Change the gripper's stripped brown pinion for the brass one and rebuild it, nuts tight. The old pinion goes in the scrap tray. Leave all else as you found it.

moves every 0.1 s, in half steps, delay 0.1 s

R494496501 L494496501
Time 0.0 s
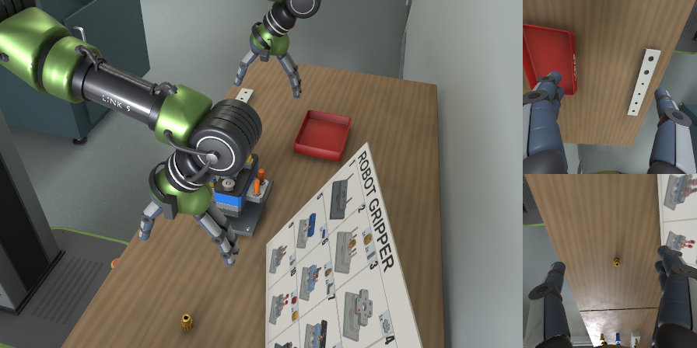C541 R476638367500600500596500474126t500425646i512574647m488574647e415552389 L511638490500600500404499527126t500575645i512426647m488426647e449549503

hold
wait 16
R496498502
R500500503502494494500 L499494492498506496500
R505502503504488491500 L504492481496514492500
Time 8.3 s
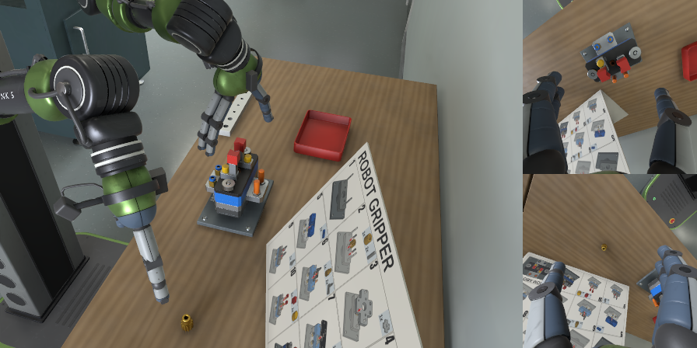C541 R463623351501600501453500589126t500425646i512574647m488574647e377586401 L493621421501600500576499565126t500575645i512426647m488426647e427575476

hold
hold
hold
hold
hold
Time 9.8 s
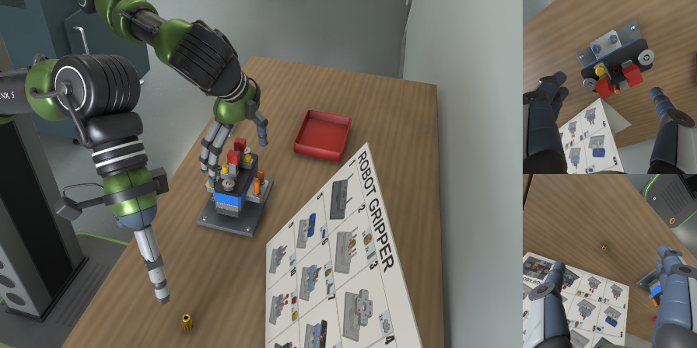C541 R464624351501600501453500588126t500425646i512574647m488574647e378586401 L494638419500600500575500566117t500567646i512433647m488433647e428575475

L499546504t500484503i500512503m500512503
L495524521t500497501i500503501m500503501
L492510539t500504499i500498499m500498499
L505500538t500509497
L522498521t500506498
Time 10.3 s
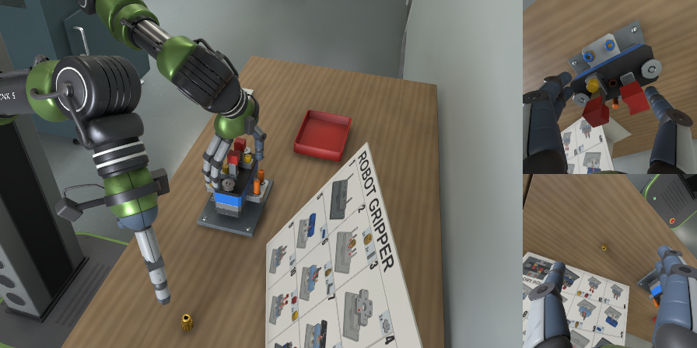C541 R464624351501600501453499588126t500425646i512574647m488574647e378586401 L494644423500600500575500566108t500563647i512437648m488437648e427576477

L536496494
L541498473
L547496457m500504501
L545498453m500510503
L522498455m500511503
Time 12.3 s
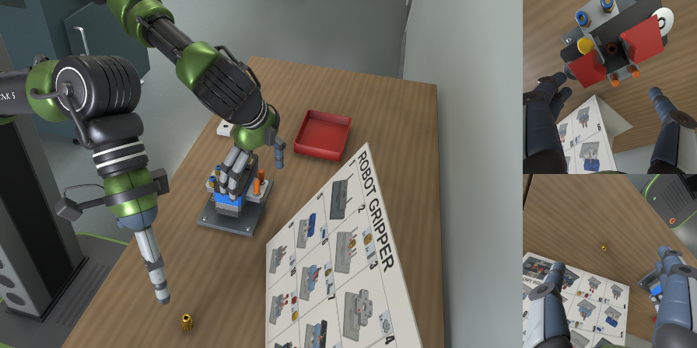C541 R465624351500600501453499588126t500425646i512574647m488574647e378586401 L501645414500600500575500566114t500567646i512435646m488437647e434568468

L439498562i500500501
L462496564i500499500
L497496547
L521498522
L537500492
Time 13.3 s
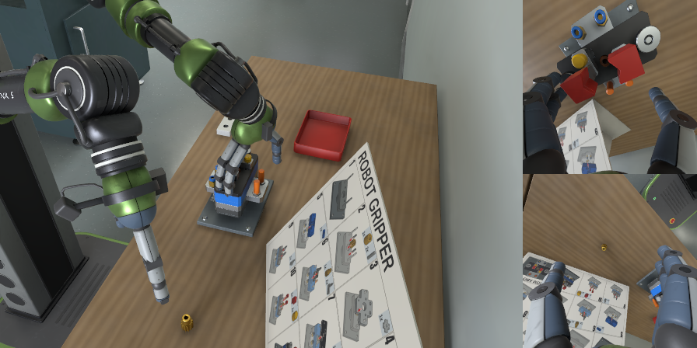C541 R464624351501600501453500588126t500425646i512574647m488574647e378586401 L503644416500600500576500565118t500567646i512429645m488435647e436567468

L447500492i500508502m500501500
L415498520i500503501m500499500
L424498527i500500501
L457496519i500499500
Lm500499500
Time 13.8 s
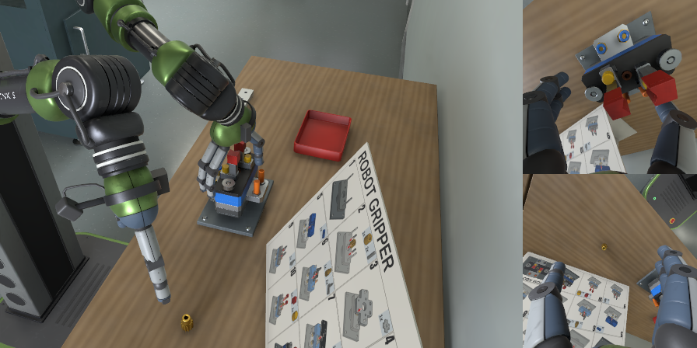C541 R464623351501600501453500588126t500425646i512574647m488574647e378586401 L491644417501600500575500566115t500567646i512434647m488435647e427574474

hold
hold
hold
hold
L504498532
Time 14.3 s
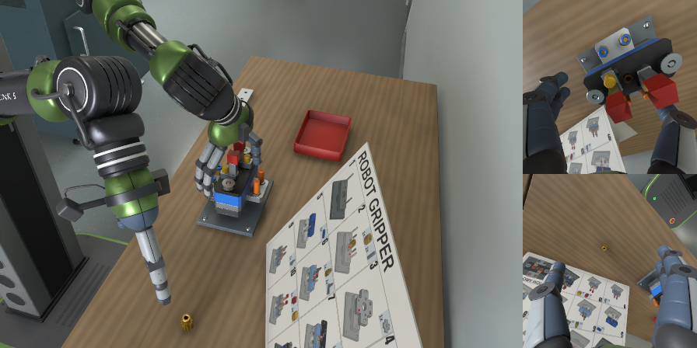C541 R464624351500600501453499588126t500425646i512574647m488574647e378586401 L491644417500600500575500566116t500567645i512434647m488434647e427574474

L514498556
L526498557
L533498533
L537500499
L538500473
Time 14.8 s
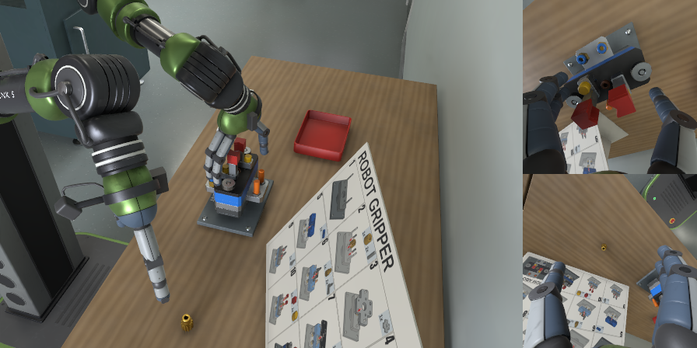C541 R464624351501600501453500588126t500425646i512574647m488574647e378586401 L496645425500600500575500566117t500567645i512434647m488431646e428576478

L544498455
L546496449m500510502
L523496453m500512503
L498494462i500508502
L458496500i500509502m500501500
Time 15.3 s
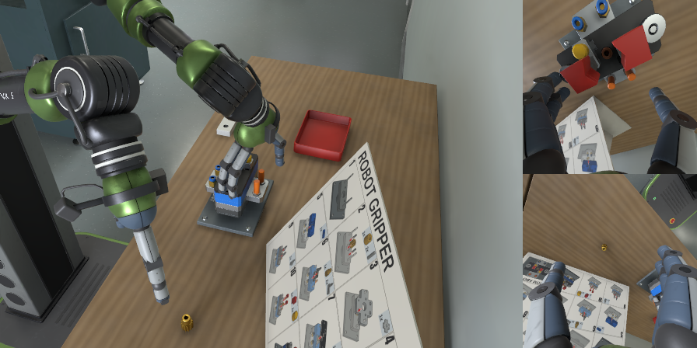C541 R464624351500600501453499588126t500425646i512574647m488574647e378586401 L503644414500600500575500566116t500567645i512432646m488436647e436567467

L433498539i500503501m500498500
L438498564
L463498562i500499500
L500498544
L525500520
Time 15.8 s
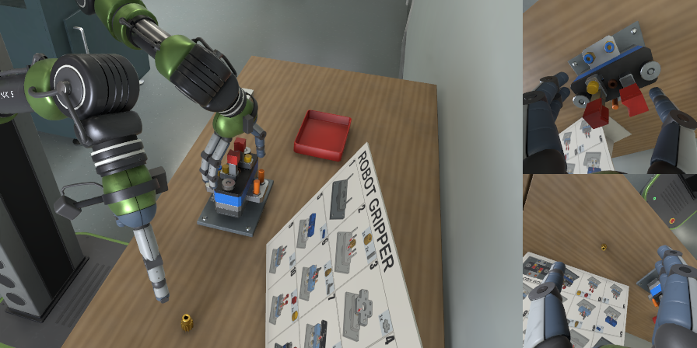C541 R464623351501600501453500588126t500425646i512574647m488574647e378586401 L493644424501600500575500566115t500567645i512435647m488434647e426576477

L537500492
L540500472
L544496455m500504501
L543496452m500511503
L522496455m500512503
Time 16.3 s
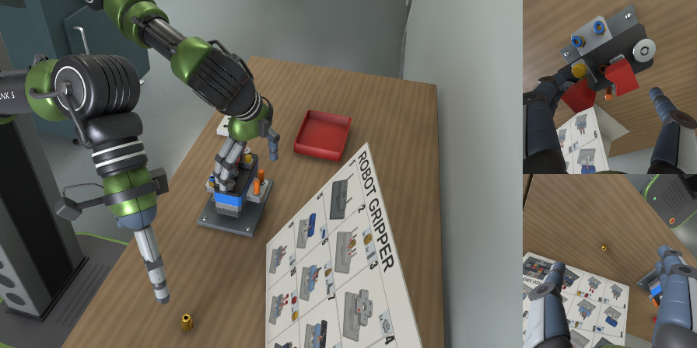C541 R464624351501600501453500588126t500425646i512574647m488574647e378586401 L501645420499600501576500565121t500567645i512430645m488428645e432572473

L498494462i500509502m500506501
L460496498i500509503m500501500
L436496538i500503501m500498500
L439496562
L461496563i500499500
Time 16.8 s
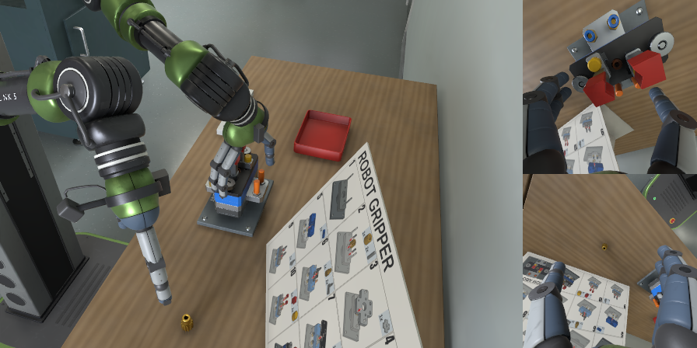C541 R465624351500600501453499588126t500425646i512574647m488574647e378586401 L496644418500600500575500566114t500567645i512436647m488436647e431571471

L495500545
L522502521
L537502492
L540502472
L544498458
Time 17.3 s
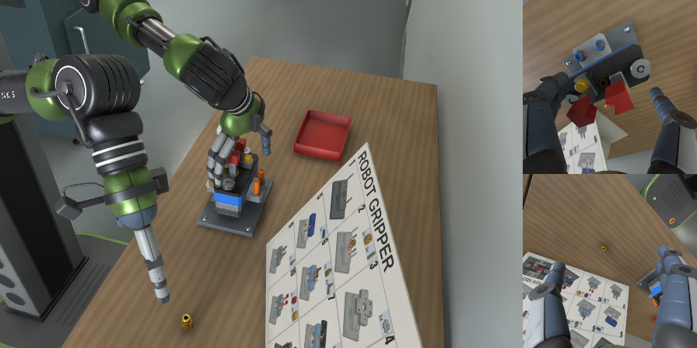C541 R464624351500600501453500588126t500425646i512574647m488574647e378586401 L497645424500600500576500565118t500567645i512435647m488428645e428575477

L545496453m500509503
L524496456m500511503
L499494463i500508502m500505501
L463498501i500509502m500501500
L438496539i500503501
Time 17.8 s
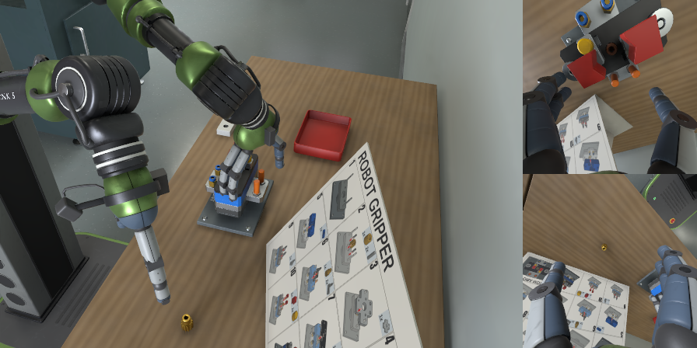C541 R465624351500600501453499588126t500425646i512574647m488574647e378586401 L501644414500600500575500566115t500567645i512434646m488436647e435568468

L441496563
L464496565i500499500m500499500
L497498547
L521502522
L535502493
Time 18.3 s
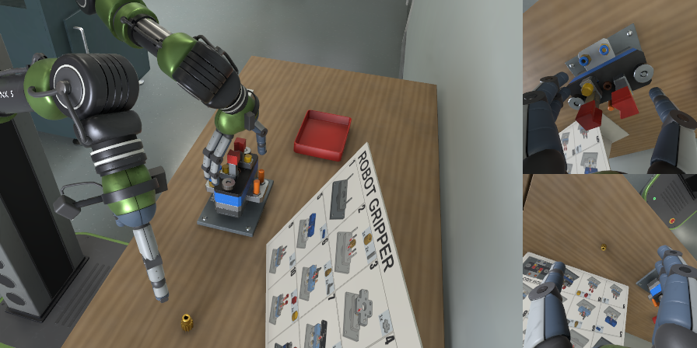C541 R464623351501600501453500588126t500425646i512574647m488574647e378586401 L495644425500600500575500566115t500567645i512435647m488435647e427576478

L540502472
L544498455m500504501
L545496451m500511503
L523496453m500513503
L497492459i500509502m500508502
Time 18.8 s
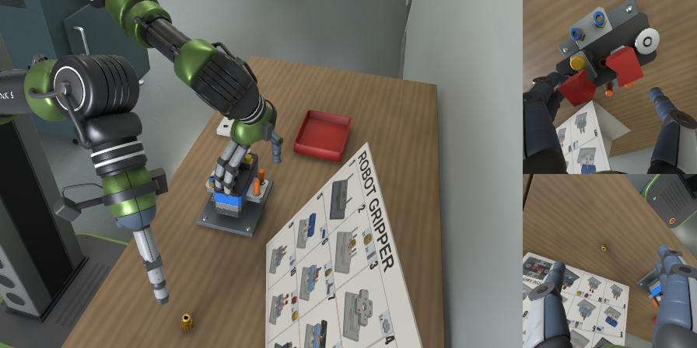C541 R464624351501600501453500588126t500425646i512574647m488574647e378586401 L502645418500600500576500565121t500567645i512426644m488433646e434570471

L449496489i500510503m500501501
L417496520i500504501m500498500
L426498529i500500501
L459496520i500499500
hold
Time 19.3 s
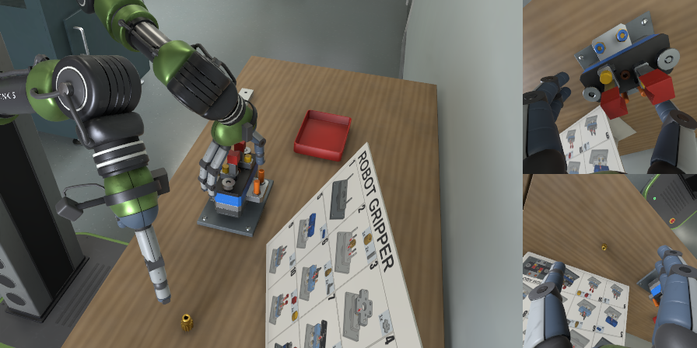C541 R464623351501600501453500588126t500425646i512574647m488574647e378586401 L492644417501600500575500566115t500567645i512435647m488435647e428574473

hold
hold
hold
hold
L501496533
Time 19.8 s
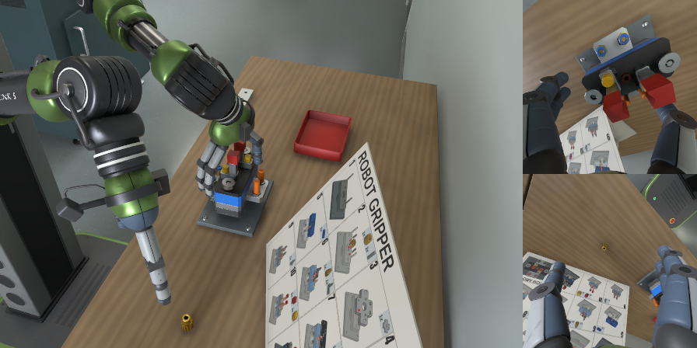C541 R464624351500600501453499588126t500425646i512574647m488574647e378586401 L492644417500600500575500566115t500567645i512435647m488435647e427574474

L508498557
L521500557
L531500532
L540500496
L541500473
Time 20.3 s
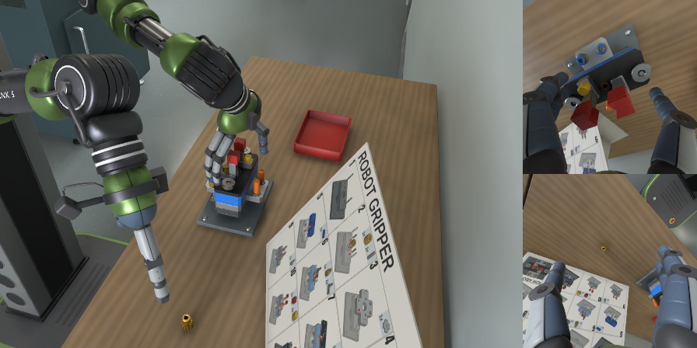C541 R464624351501600501453500588126t500425646i512574647m488574647e378586401 L496645425500600500575500566117t500567645i512435647m488432646e428576478

L545498453
L546496449m500510503
L523496453m500513504
L499494460i500508502m500507502
L461496500i500509502m500501500
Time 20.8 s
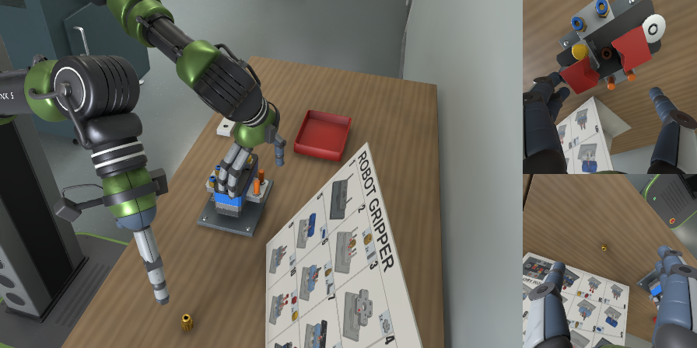C541 R464624351501600501453499588126t500425646i512574647m488574647e378586401 L503645415500600500576500565117t500567645i512430645m488435647e435568468

L436496538i500503501
L441496563m500498499
L463496562i500499500
L498498545m500499500
L522500521
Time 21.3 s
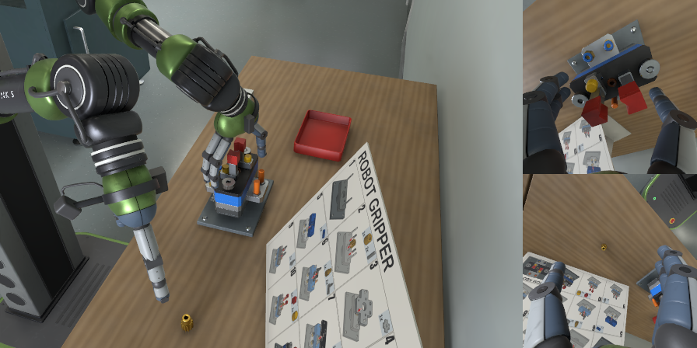C541 R464623351501600501453500588126t500425646i512574647m488574647e378586401 L494644424501600500575500566115t500567645i512435647m488435646e427576477

L536500491
L538498470
L544494455
L542496451m500511503
L521498453m500512503
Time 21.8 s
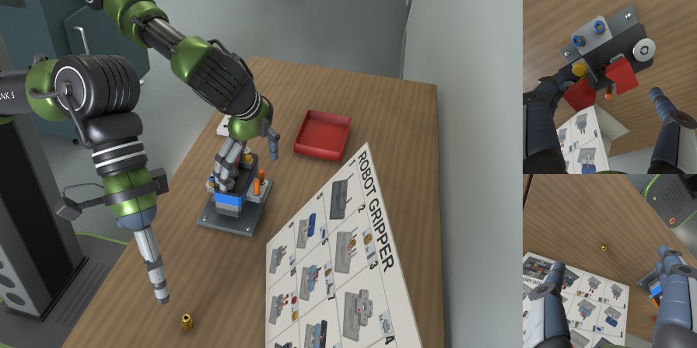C541 R464624351501600501453500588126t500425646i512574647m488574647e378586401 L501644420499600501576500565121t500567645i512429645m488429645e432572473

L494496464i500509502m500505501
L457498502i500509502m500500501
L435498540i500503501m500498500
L441496563i500500501
L462496564i500498500
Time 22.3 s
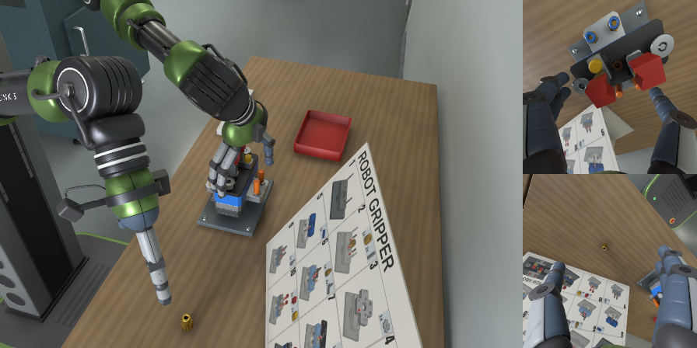C541 R465624351500600501453499588126t500425646i512574647m488574647e378586401 L496644418500600500575500566115t500567645i512436647m488435647e431571471

L497498547i500499500
L522502521
L537502489
L540502467
L542500454
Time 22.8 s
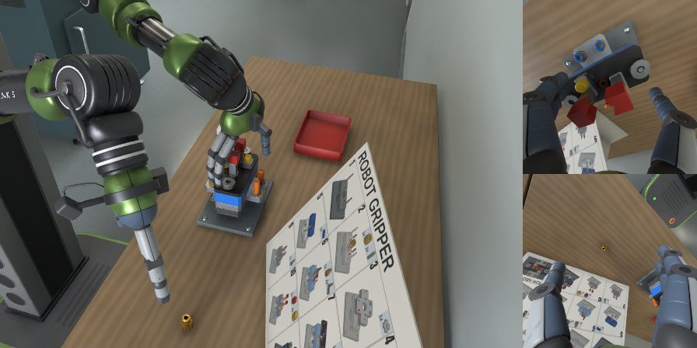C541 R464624351500600501453500588126t500425646i512574647m488574647e378586401 L497645424500600500576500566118t500567645i512435647m488429645e428576478

L542498451m500508502
L521498456m500509502
L497496463i500507502m500504501
L461498500i500507502m500501500
L437498537i500502500m500499500
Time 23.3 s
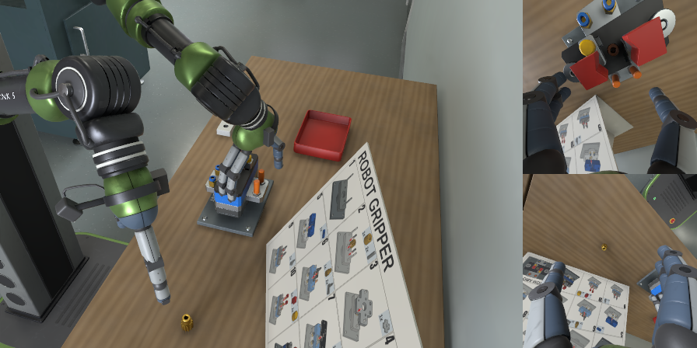C541 R465624351500600501453499588126t500425646i512574647m488574647e378586401 L501645414500600500575500566115t500567645i512435647m488436647e434568468

L442500562
L465498563
L499500546i500499500
L525500523
L539500493
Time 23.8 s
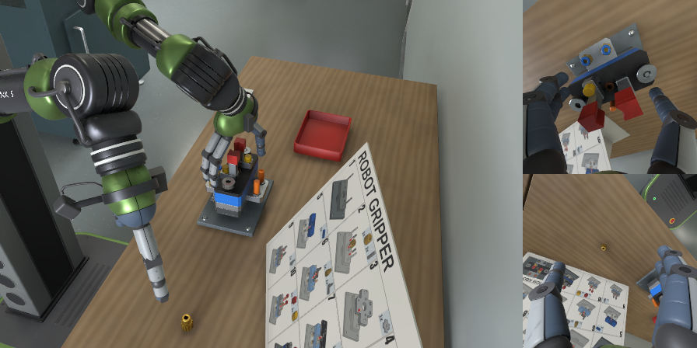C541 R464623351501600501453500588126t500425646i512574647m488574647e378586401 L495645425500600500575500566115t500567645i512434647m488435647e427576478

L541498473
L546494456
L543494452m500511503
L522494455m500512503
L497494463i500509503m500505502
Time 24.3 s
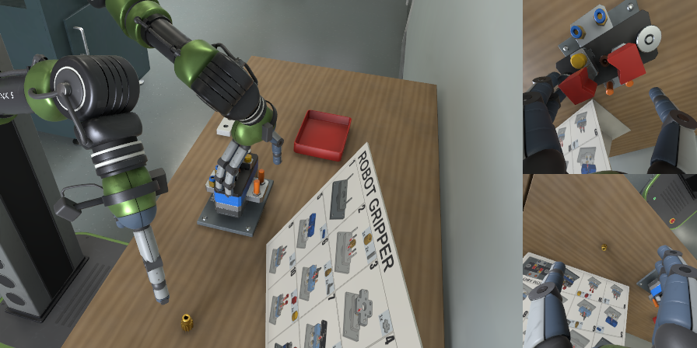C541 R464624351501600501453500588126t500425646i512574647m488574647e378586401 L502645417500600500576500565120t500567645i512427644m488434646e434570470

L458496500i500509502m500500501
L434498534i500503501m500498500
L442498540
L467496526i500499500
hold
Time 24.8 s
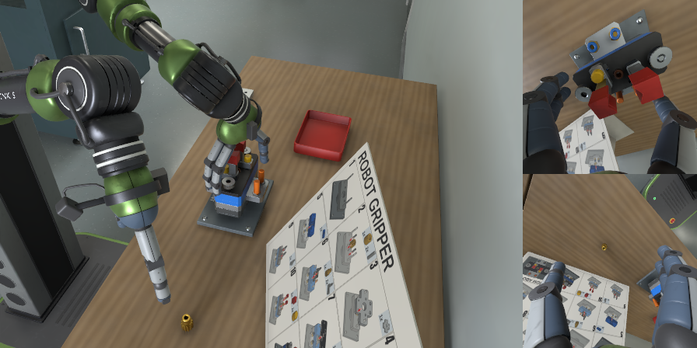C541 R464623351501600501453500588126t500425646i512574647m488574647e378586401 L494644419501600500575500566115t500567645i512435647m488435647e428574474

hold
hold
hold
hold
L494498523
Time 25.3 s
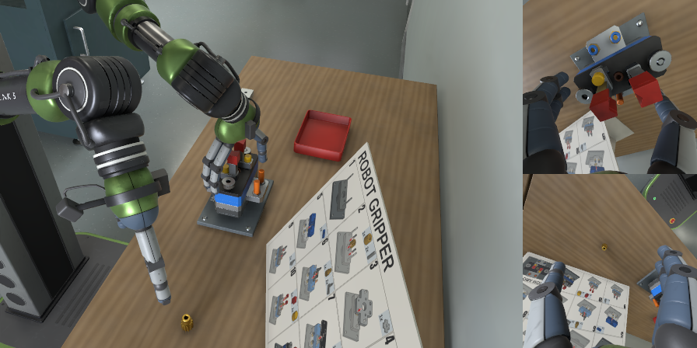C541 R464624351500600501453499588126t500425646i512574647m488574647e378586401 L494644419500600500575500566115t500567645i512435647m488435647e428574474

L494498540
L506500541
L523500523
L535500495
L540500474
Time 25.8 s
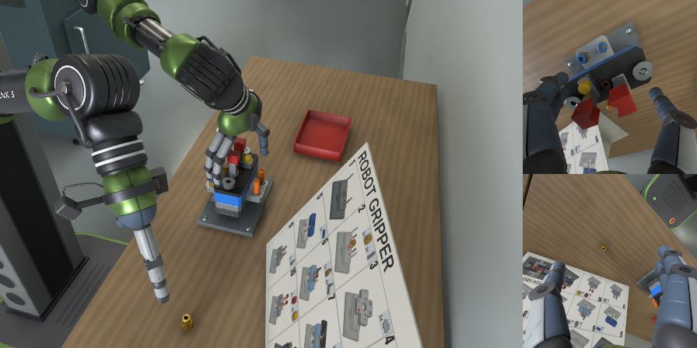C541 R464624351501600501453500588126t500425646i512574647m488574647e378586401 L496645424500600500575500566116t500567645i512435647m488433647e427576478

L546496456
L546494452m500510503
L522496455m500511503
L493496465i500509502m500504501
L454498502i500508502m500501500
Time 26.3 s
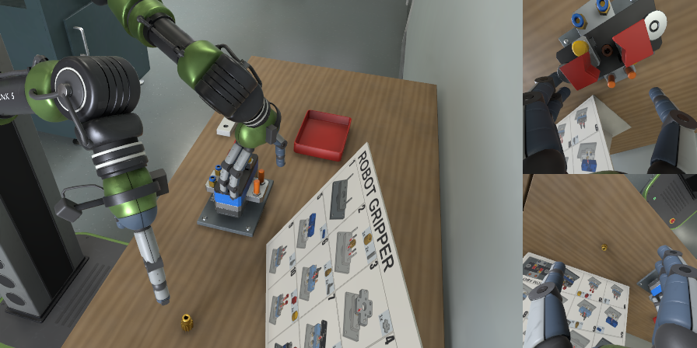C541 R464624351500600501453499588126t500425646i512574647m488574647e378586401 L503645415500600500575500566116t500567645i512431646m488436647e436567468

L435496537500502500500t500496500i500506501m500503500
L443498538500508500500t500495500i500505500
L468496514500516500500t500492500i500507500m500507500
L488498489500528500500t500493500i500502500m500502500
L496498478500538500500t500496500i500502500m500503500
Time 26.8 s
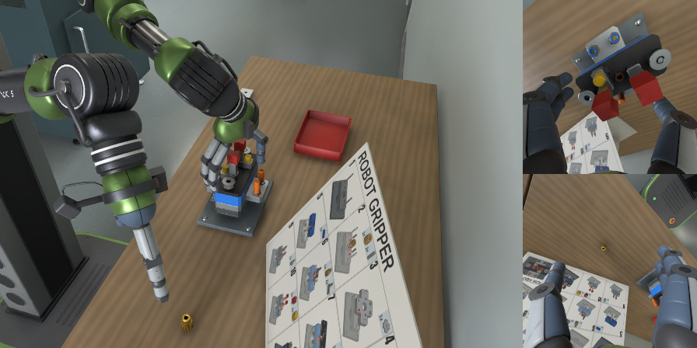C541 R464623351501600501453500588126t500425646i512574647m488574647e378586401 L493644418500600500581500559101t500559646i512441647m488441647e427574474

L495498477500542500500t500498500i500503500m500502500
R499498502 L490496476499544502500t500491500i500511500m500510500
L485496480498540503500t500488500i500512500m500511500
L484496484498534503500t500488500i500512500m500511500
L485494490497526505500t500488500i500512500m500511500
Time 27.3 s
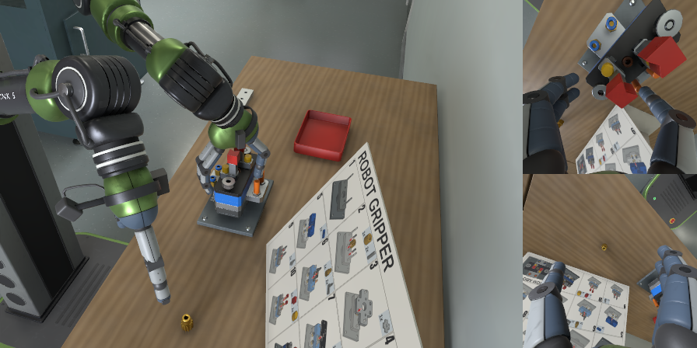C541 R464624351501600501453500588126t500425646i512574647m488574647e378586401 L492644412499600500595501531079t500548646i512452647m488451647e425576476

L486496492497518505500t500488500i500512500m500511500
L490498498t500488500i500512500m500511500
L494498501499504502500t500488500i500512500m500512500
Lt500489500i500512500m500512500
Lt500495500i500505500m500506500
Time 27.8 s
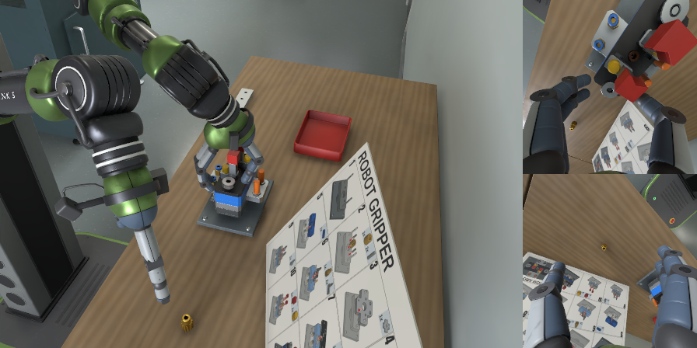C541 R464624351500600501453499588126t500425646i512574647m488574647e378586401 L490643411496600499597504523046t500531646i512469647m488467647e424576477

Lt500494500i500505500m500506500
Lt500494500i500506500m500506500
hold
L499500502t500494500i500506500m500506500
Lt500494500i500506500m500506500
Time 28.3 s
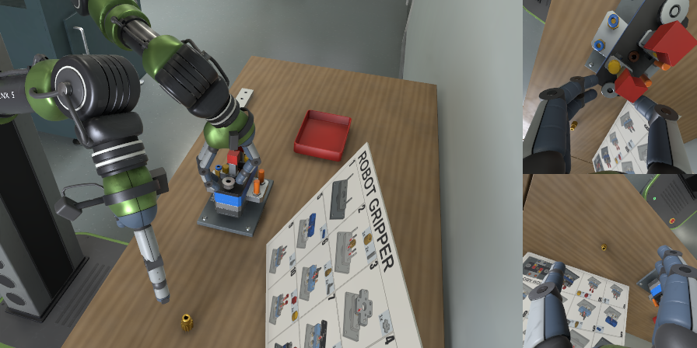C541 R464624351501600501453499588126t500425646i512574647m488574647e378586401 L490643411496600499597504523029t500523646i512477647m488476647e424576477

Lt500494500i500506500m500506500
Lt500494500i500506500m500506500
Lt500500499i500506500m500506500
Li500506499m500506499
Lt500498499i500501499m500502499
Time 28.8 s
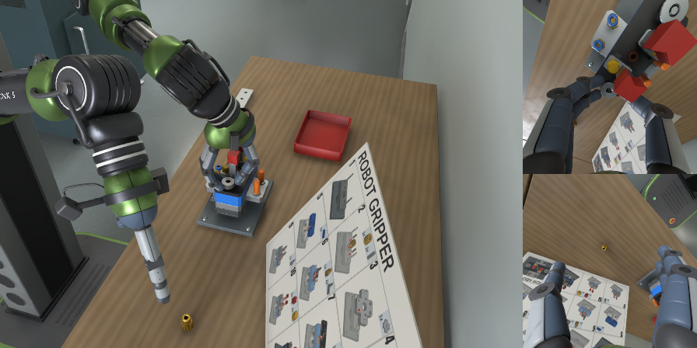C541 R464624351501600501453499588126t500425646i512574647m488574647e378586401 L490643411496600499597504523020t500520646i512485647m488483647e424576477

Lt500492499i500502499m500503499
Lt500488497i500503499m500504498
Lt500487496i500506498m500506498
Lt500489496m500507498
L496498502
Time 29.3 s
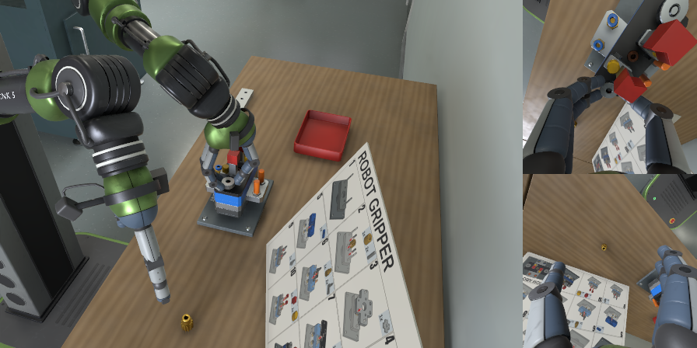C541 R464624351500600501453499588126t500425646i512574647m488574647e378586401 L490644411496600499597504523017t500518646i512485647m488483647e424576477

L496496502
L496486502m500508497
L494472501
L484460501
L467458501
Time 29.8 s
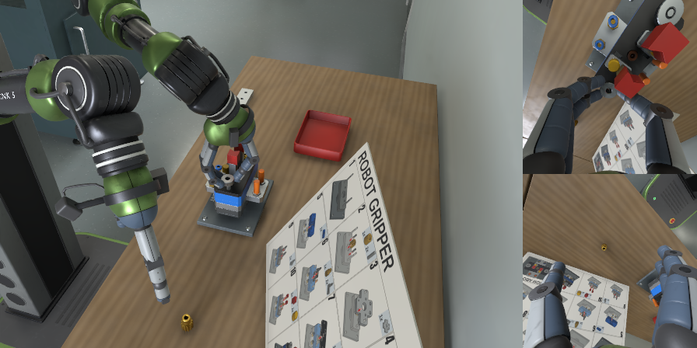C541 R464624351501600501453499588126t500425646i512574647m488574647e378586401 L489640411496600499597504523017t500517645i512485647m488483647e424577477

L437472502
L408490501
L387508501
L382522500
L404552501
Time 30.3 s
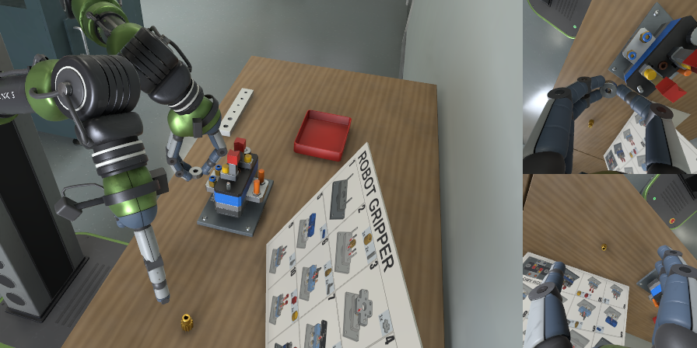C541 R464624351501600501453499588126t500425646i512574647m488574647e378586401 L470638411497600499597504523017t500517645i512485647m488483647e414581483

L434584503
L466604503
L486608502
L496592502
L498572503
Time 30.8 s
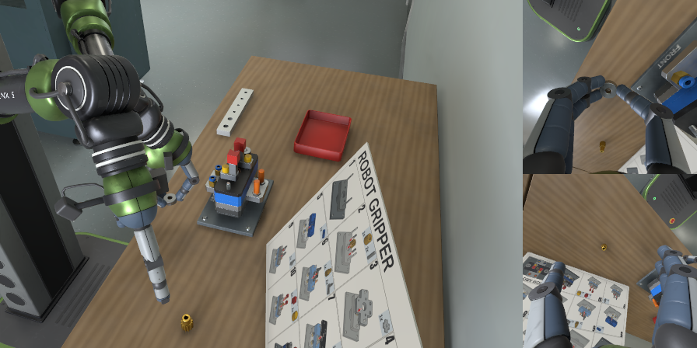C541 R464624351500600501453499588126t500425646i512574647m488574647e378586401 L461657411496600499597504523017t500517645i512485647m488483647e411582484

L498550503
L498534503t500493498i500505498m500506498
L497520505t500498499i500502499m500502499
L499510504t500501500i500499500m500499500
L500500503t500502500i500498500m500498500
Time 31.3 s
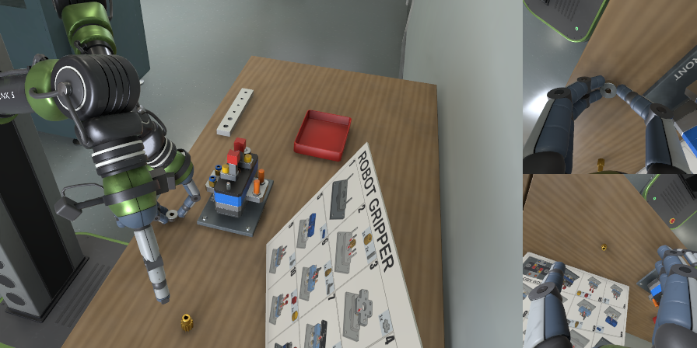C541 R464624351501600501453500588126t500425646i512574647m488574647e378586401 L461667411496600499597504523018t500518646i512484647m488482647e412581481

Lt500503500i500497500m500497500
L499496502t500504500i500496500m500496500
Lt500508500i500491500m500492500
Lt500506500m500494500
hold
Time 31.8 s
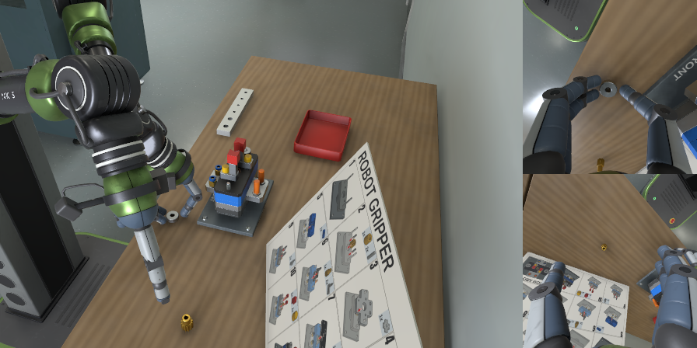C541 R464624351501600501453499588126t500425646i512574647m488574647e378586401 L461667411496600499597504523033t500526646i512477647m488475647e412581481

Lm500499500
L499494502
L499476502
L498452503
L498424503
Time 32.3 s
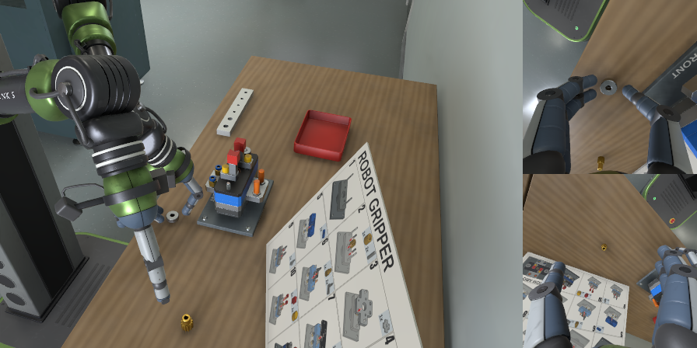C541 R464624351501600501453499588126t500425646i512574647m488574647e378586401 L461665411496600499597504523036t500527646i512474647m488474647e412581482

L498402503
L499386504
L505384511
L517392534500498500500
L531408561500494500500
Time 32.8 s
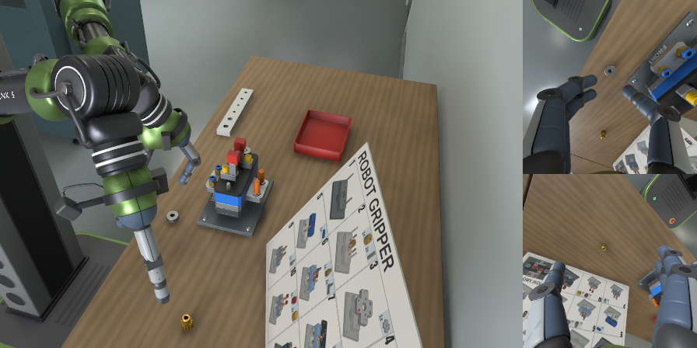C541 R464624351501600501453499588126t500425646i512574647m488574647e378586401 L462642412496600498597504523036t500527646i512474647m488474647e410583487

L543438589503492500500
R500498507 L551462605503492500500
R509498526 L556478615503492500500
R520498548 L555480617501490498500
R533498575 L553484616501490498500
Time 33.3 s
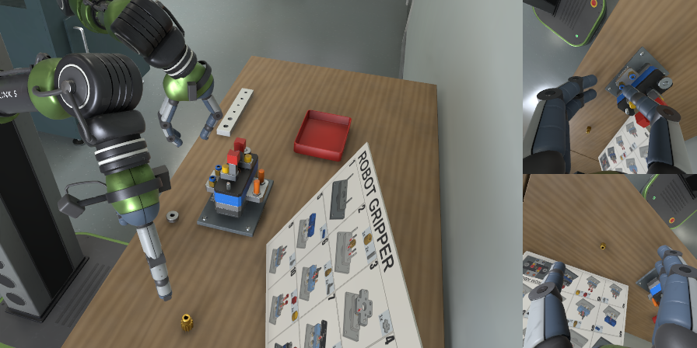C541 R465624353501600501453499589126t500425646i512574647m488574647e378586401 L472631433497600499596504528036t500527646i512474647m488474647e408585497

R544500594 L551486615501490498500
R550500609 L554488614501490498500
R553500616 L557488614502490497500
R553502616 L558488612502492497500
R551502615 L555488612502492497500
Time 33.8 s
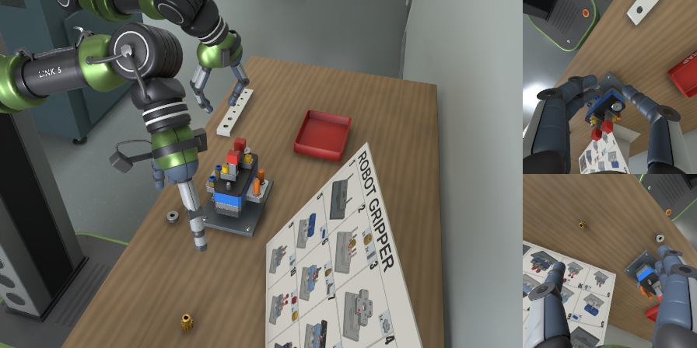C541 R477624378500600500453500589126t500425646i512574647m488574647e385585404 L487628461498600499593503536036t500527646i512474647m488474647e405587507

R551500615500498500500 L555488612501490498500
R551498615 L554488614502490497500
R553498616 L555488617502490497500
R554496614 L554488614502492497500
R555496612 L553488609501492498500
